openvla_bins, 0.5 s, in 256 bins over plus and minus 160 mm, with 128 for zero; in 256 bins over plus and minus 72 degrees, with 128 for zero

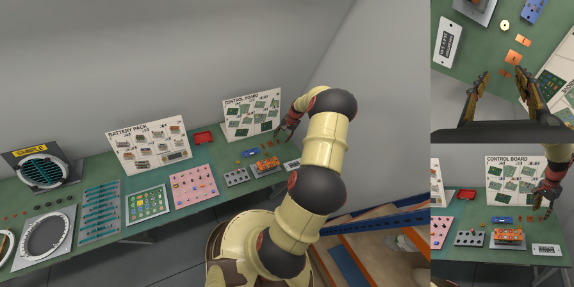R 442 -42 1049, 0 56 83, -75 -55 36, 65. Base. Camera 941, 0 -55 -83

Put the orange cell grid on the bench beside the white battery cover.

116 139 113 128 109 98 139 128 128 128
